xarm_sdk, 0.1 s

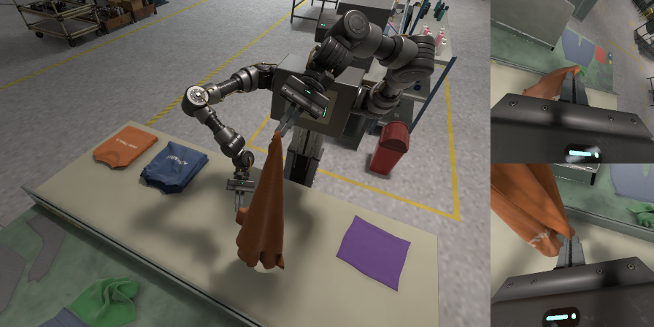R 614 -103 1120, 75 28 -61, 47 -87 18, 3. L 667 45 1622, 74 -25 -63, -4 -94 34, 3. Base. Camera 1150 183 2016, -63 -30 -72, -45 89 2
right.set_servo_cartesian([614.4, -102.8, 1119.6, 163.5, -50.9, 41.4])
right.set_gripper_position(20)
left.set_servo_cartesian([667.4, 44.6, 1621.6, 151.9, -44.5, 18.3])
left.set_gripper_position(20)
base.move(0.0, 0.0, 0.0)

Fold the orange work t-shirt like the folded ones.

right.set_servo_cartesian([617.0, -118.1, 1132.5, 158.4, -48.6, 44.7])
right.set_gripper_position(33)
left.set_servo_cartesian([672.4, 53.2, 1623.4, 150.2, -43.3, 21.7])
left.set_gripper_position(12)
